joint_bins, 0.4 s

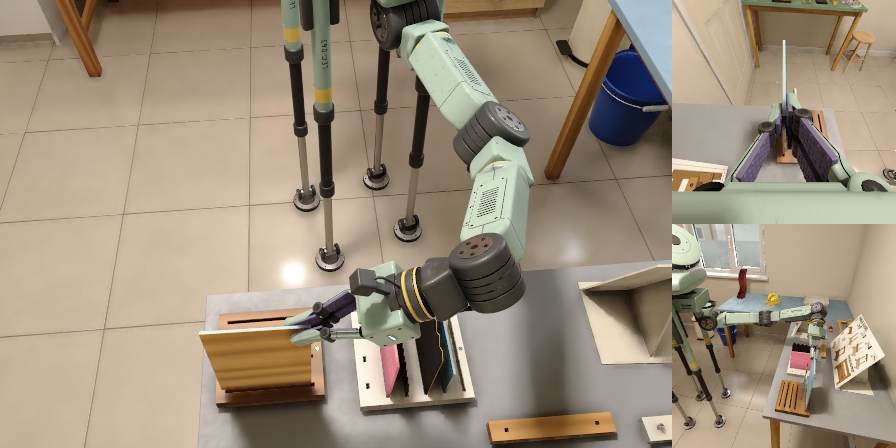R joints -3 88 56 48 62 84 56, 803 -405 236, -26 -82 -51, -96 28 4, 3. Torso joints 556. Base. Camera 1125 -472 924, -55 19 -81, 35 94 -1

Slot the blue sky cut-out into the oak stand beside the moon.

128 127 129 128 128 128 128 0 128 128 128 128
